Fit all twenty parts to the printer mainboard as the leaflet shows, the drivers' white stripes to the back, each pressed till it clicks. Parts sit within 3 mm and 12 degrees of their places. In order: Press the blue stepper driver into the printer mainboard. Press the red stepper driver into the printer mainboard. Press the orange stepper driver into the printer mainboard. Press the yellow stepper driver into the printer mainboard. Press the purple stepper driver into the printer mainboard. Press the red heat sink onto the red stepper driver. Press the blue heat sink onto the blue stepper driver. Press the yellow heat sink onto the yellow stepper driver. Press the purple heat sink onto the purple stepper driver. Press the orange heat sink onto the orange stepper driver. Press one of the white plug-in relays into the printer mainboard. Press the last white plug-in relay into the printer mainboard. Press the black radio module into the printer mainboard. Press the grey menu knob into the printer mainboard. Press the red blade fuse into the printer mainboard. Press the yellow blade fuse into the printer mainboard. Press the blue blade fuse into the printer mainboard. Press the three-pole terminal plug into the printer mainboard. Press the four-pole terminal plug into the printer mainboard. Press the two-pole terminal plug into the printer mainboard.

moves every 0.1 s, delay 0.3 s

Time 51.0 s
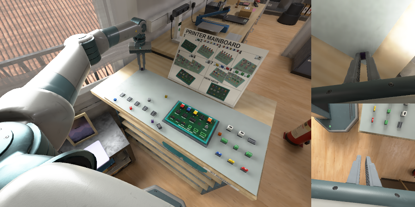C551 R614588260500600499558500582013e667539197 L482641441500600500400500492015e439567368

L500490498
L505480492500501500500
L511471484500503500500
L523467469500506500500
L534468455500509500500
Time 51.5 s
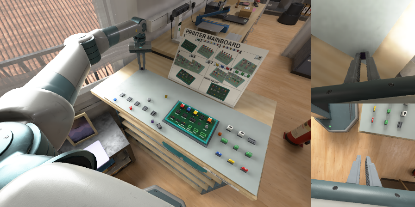C551 R614588260500600499558500582013e667539196 L483640441500600500400500492015e439566368

L543478444500511499500
L548487437499512499500
L550495434499513499500
L551498433498513500500
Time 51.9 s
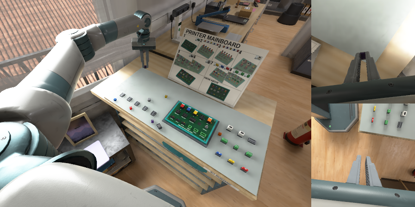C551 R614588260500600499558500582013e667539197 L490630432499600501400499499015e434563368

L551499433499514500500
L552499433499514500500
L552500433499514500500
L552500433499513500500e532503504
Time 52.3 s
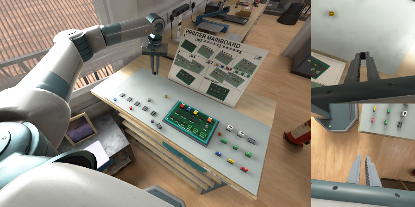C551 R614588260500600499558500582013e667539197 L506628411500600501401500513015e432563367

L552500433499513500500e537501504
L551499434499513499500e540503503
L551499434499514499500e544503502
L551499434499514500500e549506500
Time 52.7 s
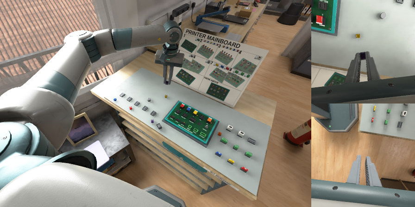C551 R614588260500600499558500582013e667539197 L523629391499600501404499527015e440564369

L551499434499513500500e554506498
L550499434499513500500e556504496
L549501436499513500500e558506493
L546503439499512499500e556505491
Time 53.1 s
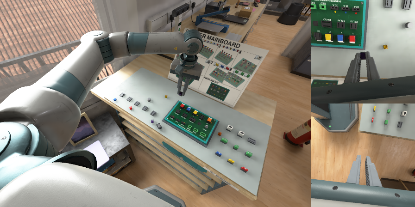C551 R614588260500600499558500582013e667539197 L540628370500600501409499542015e453565370

L537509451500510499500e547509490
L526514465500507499500
L514514480
L505511490
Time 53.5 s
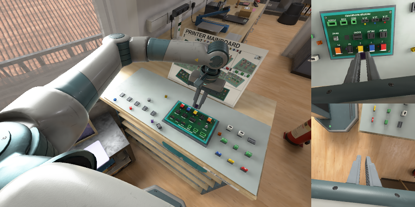C551 R614588260500600499558500582013e667539197 L556629350500600500416499554015e471566368

L501506496
hold
hold
hold
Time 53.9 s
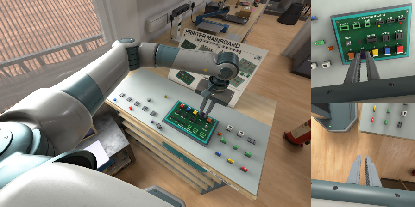C551 R614588260500600499558500582013e667539197 L561634343500600500418500558015e479569366

hold
hold
hold
L498499500
L498499501
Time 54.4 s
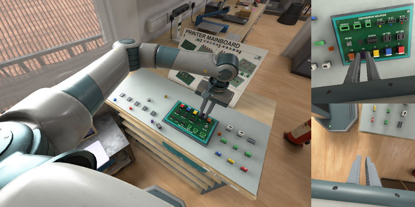C551 R614588260500600499558500582013e667539197 L561634343500600500418500558015e479570366

hold
hold
L498499500
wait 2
L498501499
L498502500
L498504500
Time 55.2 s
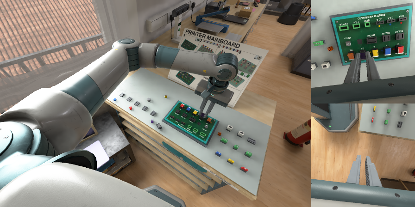C551 R614588260500600499558500582013e667539197 L561634343500600500418500558015e479570366

L499505500
L499506499
L499507499
L499508499
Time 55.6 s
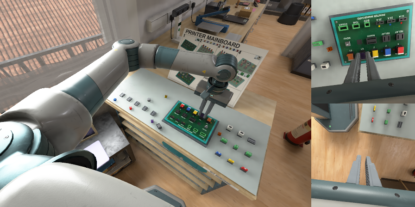C551 R614588260500600499558500582013e667539197 L561635343500600500418500558015e479570366

L499508500
L498508499
hold
L498504499
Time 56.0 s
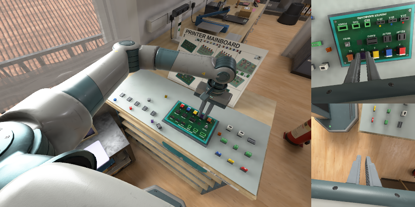C551 R614588260500600500558500582013e667539197 L561637343500600500418500558015e479571366

L498501499
hold
hold
hold
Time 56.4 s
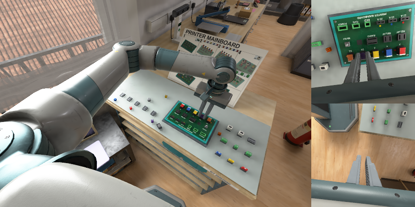C551 R614588260500600500558500582013e667539197 L561637344500600501418500558015e479572366

L499499499
hold
hold
hold
L499499499500500499514
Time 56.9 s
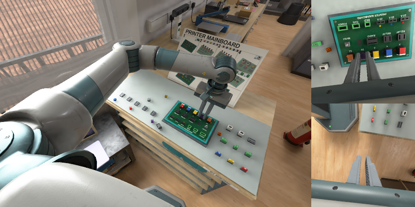C551 R614588260500600499558500582013e667539197 L561637343500600500418500558015e479571366

L499499499500500499508
hold
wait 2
L498499500
hold
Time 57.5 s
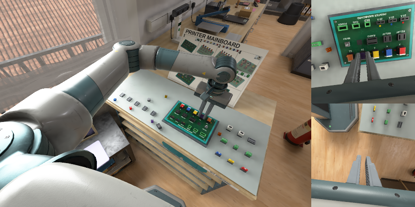C551 R614588260500600499558500582013e667539197 L561637343500600500418500558015e479571365

L498497500
L498494500
L496488500
L492483501500498500496
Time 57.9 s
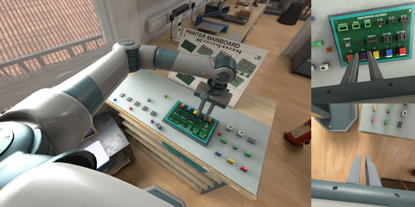C551 R614588260500600500558500582013e667539197 L561637343500600500418500558023e479571366

L478484504500494500500
L461489507500488500500
L443495510500483500500
L431498512500479500500
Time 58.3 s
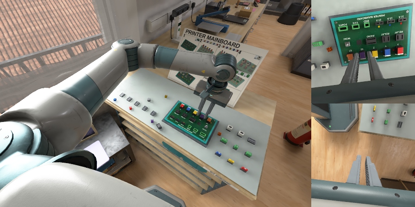C551 R614588260500600499558500582013e667539197 L560634343500600500418500558019e478570366

L424499513500477501500
L422499513500476501500
L421499513499476501500
L421499513499476500500
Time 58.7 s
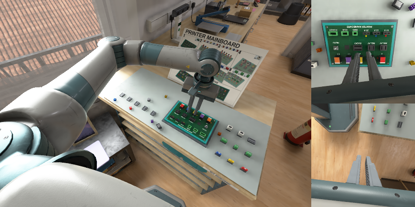C551 R614588260500600499558500582013e666539197 L548632346501600500412500547019e463569369

L420500513499476500500
L420500513500475501500
L420500513500475501500
L421499513500476501500
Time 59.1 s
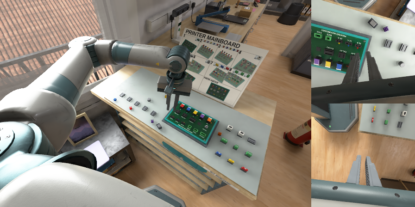C551 R614588260500600500558500582013e667539197 L521631351501600500402501519019e437569368

L423500512500477501500
L427503512500478501500
L441507510500482500500e445490467
L457513507500487500500
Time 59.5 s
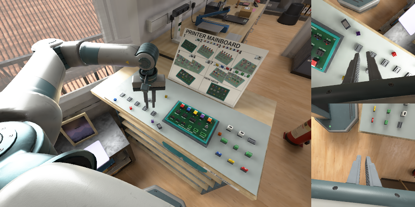C551 R614588260500600500558500582013e667539197 L499632354501600501400501494019e411568360

L475514503500492500500
L488512501500496501500
hold
L498503500
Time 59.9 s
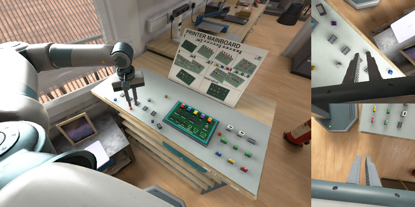C551 R614588260500600500558500582013e667539197 L476634359501600500405501470019e391565349

hold
hold
hold
hold
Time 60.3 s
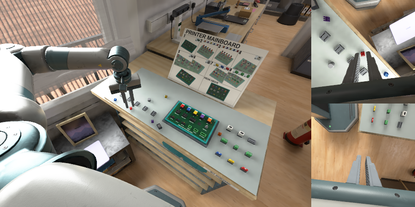C551 R614588260500600499558500582013e667539197 L473637359500600500406500467019e389565347

hold
L500499499
L501499498
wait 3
L500501500
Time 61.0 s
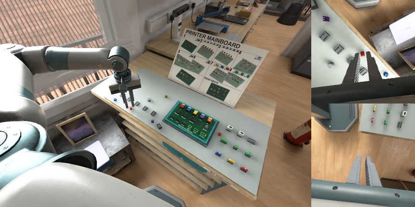C551 R614588260500600499558500582013e667539197 L473637359500600500406500467019e389565347

L500502501
L500506502
L500509502
L500513501
L500515500
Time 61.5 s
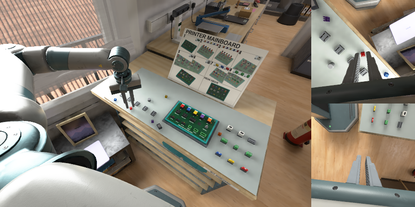C551 R614588260500600499558500582013e667539197 L473637359500600500406500467019e389566348

L500512500
L500507499500500500481
hold
hold
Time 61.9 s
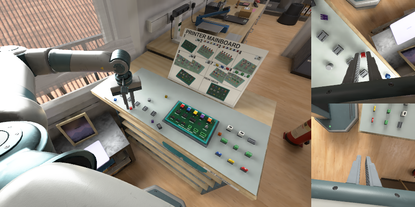C551 R614588260500600499558500582013e667539197 L473641360500600500406500467019e389567348

hold
hold
L499496499
L500490499500501500500
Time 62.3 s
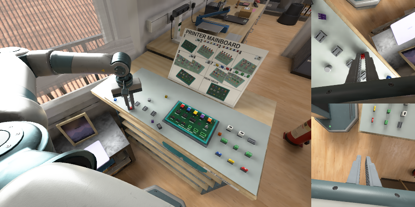C551 R614588260500600499558500582013e667539197 L473643360500600500406500467011e390568348

L506481499500503500500
L515473499500507500500
L533470499500514500500
L549472499500520500500
L564480498500526500500e562501536
